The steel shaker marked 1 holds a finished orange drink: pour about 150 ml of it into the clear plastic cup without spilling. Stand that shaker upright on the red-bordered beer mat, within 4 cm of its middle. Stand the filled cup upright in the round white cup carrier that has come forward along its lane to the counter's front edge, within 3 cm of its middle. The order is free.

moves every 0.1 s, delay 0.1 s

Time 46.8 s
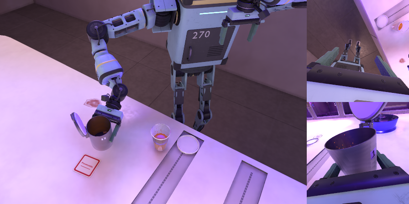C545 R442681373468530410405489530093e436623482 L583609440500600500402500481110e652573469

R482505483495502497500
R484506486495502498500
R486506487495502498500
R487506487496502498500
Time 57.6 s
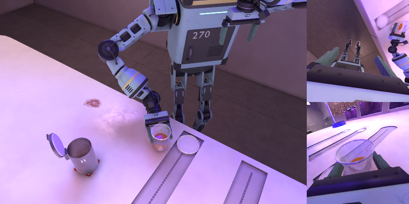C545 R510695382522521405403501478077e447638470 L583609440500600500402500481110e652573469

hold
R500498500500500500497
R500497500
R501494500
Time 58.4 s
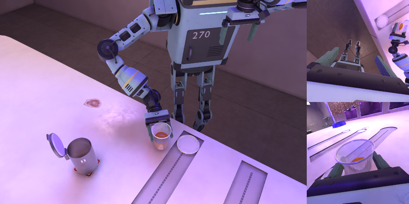C545 R511693382522521405403501478077e446637470 L583609440500600500402500481110e652573469

R508493501
R511494501500499500500
R512494501
R514494501500498500500
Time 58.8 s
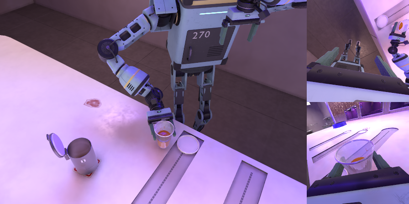C545 R515690382523521405403501477077e447637469 L583609440500600500402500481110e652573469

R515495501
R517496501500498500500
R518497502500498500500
R519498502500498500500
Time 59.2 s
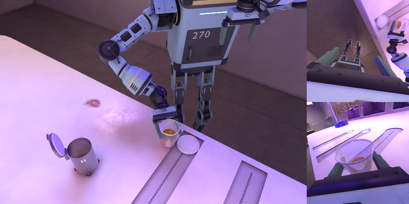C545 R522688383525521406403501474077e449638466 L583609440500600500402500481110e652573469

R519499502500498500500
R520499501500498500500e510502490
R519500501500498500500
R518501502500498500500
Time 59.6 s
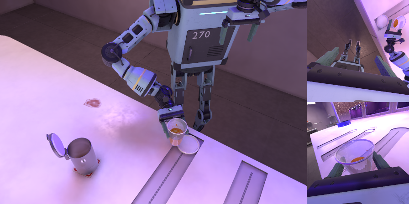C545 R531688384528521406404501471077e453639463 L583609440500600500402500481110e652573469

R517503503500498500500
R516503502
R515504501500498500500
R514504501
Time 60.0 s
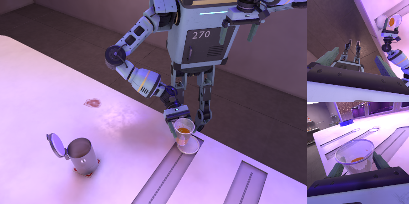C545 R537689385530521407405501469077e457642460 L583609440500600500402500481110e652573469

R511504501
R509505501
R507505501
R506504501500499500500
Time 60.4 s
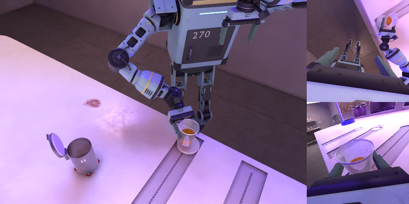C545 R542691385531521407405501468077e460644459 L583609440500600500402500481110e652573469

R504504500
R503504500
R502503500
hold
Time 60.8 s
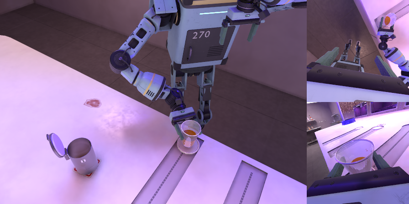C545 R543693385532521408405501468077e462645458 L583609440500600500402500481110e652573469

R501500501
R501500501
hold
hold
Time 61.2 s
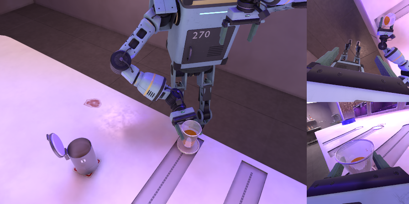C545 R544693385532521408405501468077e462646458 L583609440500600500402500481110e652573469

R500502500
R500504500
R500504500
R500504500
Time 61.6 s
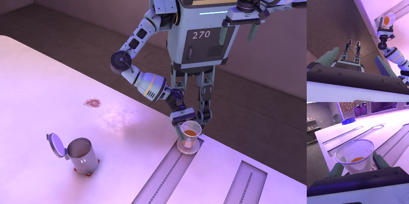C545 R544694385532521408405501467077e462646458 L583609440500600500402500481110e652573469

R500504500
R499504500
R499502500
R500502500
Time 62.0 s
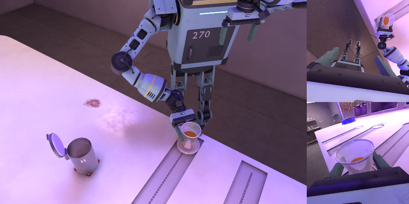C545 R544696385532521408405501468077e463647458 L583609440500600500402500481110e652573469

hold
R500502501
R500502500500500500500
hold
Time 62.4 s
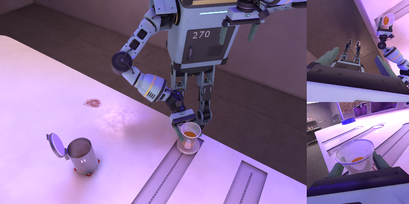C545 R544696385532521407405501468077e463647459 L583609440500600500402500481110e652573469

hold
R500503500500500500533
hold
hold
